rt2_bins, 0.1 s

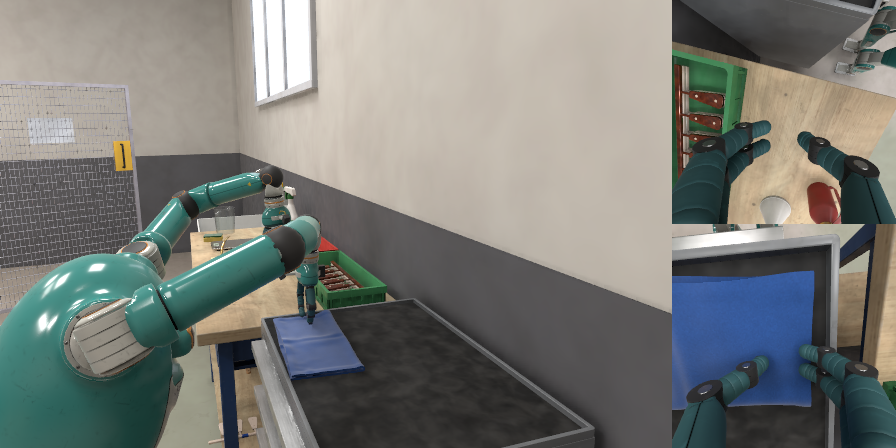R 482 127 987, -1 2 -100, 4 100 2, 32, tips 0 -25 146, 12 24 146, -12 24 147. L 461 382 1097, 8 1 -100, -98 -19 -8, 28, tips 0 23 145, 12 -22 146, -12 -22 147. Camera 203 -1064 1469, 28 94 -19, 96 -29 -2

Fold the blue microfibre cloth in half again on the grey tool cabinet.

0 129 128 128 128 128 127 190 128 128 128 128 128 128 128 128 128 128 128 128 128 128 128 198 128 128 128 128 128 128 128 128 128
